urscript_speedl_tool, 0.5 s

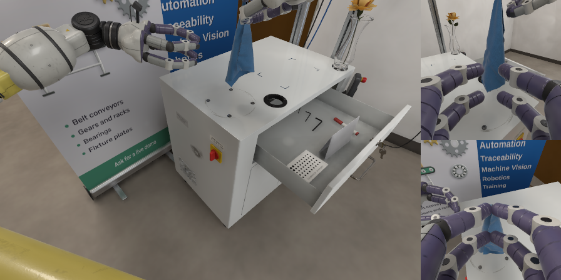R 117 177 700, -33 53 78, 92 -1 39, 0, tips 30 -9 236, 29 13 235, -29 8 236, -29 -11 235. L -64 324 755, 98 18 -2, -2 0 -100, 24, tips 29 25 235, 29 -25 235, -29 -25 235, -29 25 235. Camera 1397, 0 71 70, 100 0 0

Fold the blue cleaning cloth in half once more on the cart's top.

speedl(in_tool([0.000, -0.013, -0.023, 0.09, -0.38, -0.06]), a=5) # right
rq_move(255) # right
set_thumb([0.000, 0.000, 0.000]) # right
set_index([0.000, 0.000, 0.000]) # right
set_middle([0.000, 0.000, 0.000]) # right
set_ring([0.000, 0.000, 0.000]) # right
speedl(in_tool([-0.006, 0.001, 0.001, 0.00, 0.02, 0.01]), a=5) # left
rq_move(224) # left
set_thumb([0.000, 0.000, 0.000]) # left
set_index([0.000, 0.000, 0.000]) # left
set_middle([0.000, 0.000, 0.000]) # left
set_ring([0.000, 0.000, 0.000]) # left
